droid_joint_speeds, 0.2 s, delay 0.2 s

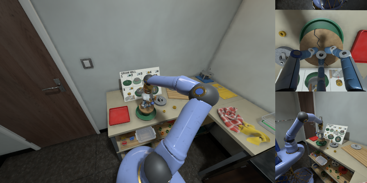R joints -101 -44 -104 106 -46 69 -38, 448 -188 102, 0 0 -100, 64 77 0, 21, tips 0 -18 146, 16 9 146, -16 10 145. Torso joints 488. Base. Camera 17 113 682, 69 -35 -64, -45 -89 0

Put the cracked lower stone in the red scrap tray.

[0.01, 0.05, 0.08, -0.09, 0.08, 0.11, -0.04, 0.96, 0.000, 0.000, 0.000, 0.000, 0.000, 0.000, 0.000, 0.000, 0.000, 0.000, 0.000, 0.000, 0.00]
